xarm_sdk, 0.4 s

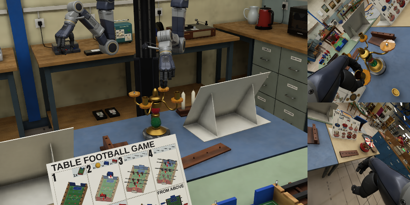R 305 -401 369, 0 0 -100, 88 -47 0, 43, tips 15 17 124, 24 76 125, 7 76 125, -10 41 66, -21 39 59. L 480 98 235, -1 0 -100, -100 -3 1, 20, tips 15 -29 124, 24 -64 125, 7 -64 125, -10 -40 60, -21 -40 54. Base. Camera 2085 65 811, -92 -1 -39, 0 100 -3
right.set_servo_cartesian([305.0, -400.8, 369.1, -180.0, 0.2, 61.8])
right.set_gripper_position(385)
right.move_thumb(15.2, 17.4, 124.0)
right.move_index(23.7, 75.9, 125.0)
right.move_middle(6.7, 76.0, 125.2)
right.move_ring(-9.6, 40.5, 66.3)
right.move_little(-21.4, 39.4, 59.2)
left.set_servo_cartesian([479.7, 97.9, 234.6, 179.5, -0.2, -88.4])
left.set_gripper_position(176)
left.move_thumb(14.8, -28.9, 124.4)
left.move_index(24.2, -64.1, 125.3)
left.move_middle(6.5, -63.6, 125.1)
left.move_ring(-9.7, -40.0, 59.8)
left.move_little(-21.1, -39.7, 54.1)
base.move(0.0, 0.0, 0.0)

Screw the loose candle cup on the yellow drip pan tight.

right.set_servo_cartesian([305.3, -401.2, 368.9, -180.0, 0.2, 61.8])
right.set_gripper_position(383)
right.move_thumb(14.4, 17.4, 124.0)
right.move_ring(-9.6, 40.6, 66.4)
right.move_little(-20.9, 39.4, 58.4)
left.set_servo_cartesian([480.3, 97.7, 234.2, 180.0, -0.5, -132.1])
left.set_gripper_position(40)
left.move_thumb(15.8, -47.5, 119.4)
left.move_index(22.3, -55.1, 123.3)
left.move_middle(5.7, -54.9, 122.1)
left.move_ring(-9.7, -41.3, 57.0)
left.move_little(-21.1, -40.6, 52.1)
